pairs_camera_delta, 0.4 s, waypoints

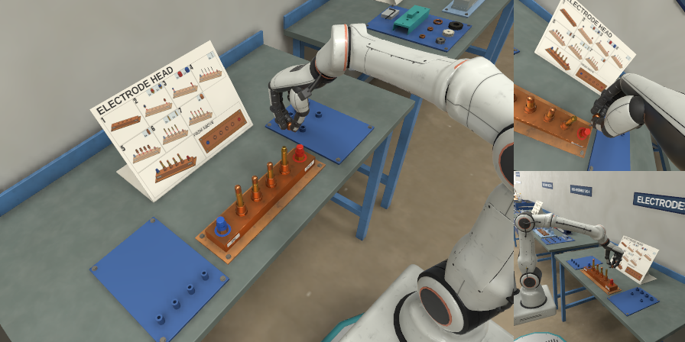R 86 -126 994, 7 66 75, -71 -49 50, 6, tips 21 52 176, 33 77 178, 8 80 178, -15 61 79, -31 59 72. Base. Camera 826, -7 -68 -73

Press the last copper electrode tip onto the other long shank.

position x=-15 y=+42 z=-20 rotation rx=-0.9 ry=-2.1 rz=-2.1 grip=-6 thumb thumb_x=+0 thumb_y=+6 thumb_z=-2 index index_x=-1 index_y=-3 index_z=-1 middle middle_x=+0 middle_y=-4 middle_z=-1 ring ring_x=+0 ring_y=+1 ring_z=-1 little little_x=+1 little_y=+0 little_z=+0 | base forward=+0 left=+0 turn_left=+0.0
